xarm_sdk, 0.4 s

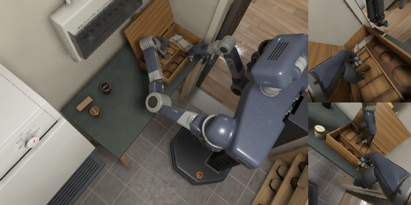R 370 -189 966, -3 0 -100, 99 10 -3, 52, tips 15 14 124, 21 80 125, 4 80 125, -12 81 122, -28 83 109. L 563 -124 937, 6 -3 -100, 7 100 -3, 31, tips 15 -25 124, 21 -70 125, 4 -72 125, -13 -74 122, -27 -76 109. Base. Camera 156 540 2120, 20 -31 -93, -79 -61 3
right.set_servo_cartesian([369.8, -188.5, 965.9, -178.1, -0.1, 95.8])
right.set_gripper_position(456)
right.move_thumb(15.0, 13.7, 124.2)
right.move_index(20.9, 80.0, 125.3)
right.move_middle(4.4, 80.5, 125.0)
right.move_ring(-12.5, 81.0, 121.7)
right.move_little(-27.6, 83.1, 109.2)
left.set_servo_cartesian([563.0, -123.7, 937.1, -178.3, 3.4, 176.3])
left.set_gripper_position(275)
left.move_thumb(15.2, -25.1, 123.8)
left.move_index(20.7, -70.4, 124.7)
left.move_middle(4.1, -72.0, 124.8)
left.move_ring(-12.8, -74.0, 121.8)
left.move_little(-27.1, -75.9, 109.2)
base.move(0.0, 0.0, 0.0)

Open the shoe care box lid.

right.set_servo_cartesian([370.1, -188.7, 966.1, -178.1, -0.1, 95.8])
right.set_gripper_position(459)
right.move_thumb(15.2, 13.4, 124.3)
right.move_middle(4.3, 80.3, 124.9)
right.move_ring(-12.5, 80.6, 121.7)
right.move_little(-27.8, 83.4, 109.0)
left.set_servo_cartesian([564.6, -120.9, 968.2, -178.4, 3.4, 176.3])
left.set_gripper_position(352)
left.move_thumb(15.0, -19.2, 124.4)
left.move_index(20.7, -73.5, 124.9)
left.move_middle(4.1, -74.0, 125.1)
left.move_ring(-12.8, -74.1, 121.8)
left.move_little(-27.2, -76.1, 109.2)
base.move(0.1, 0.0, 0.0)
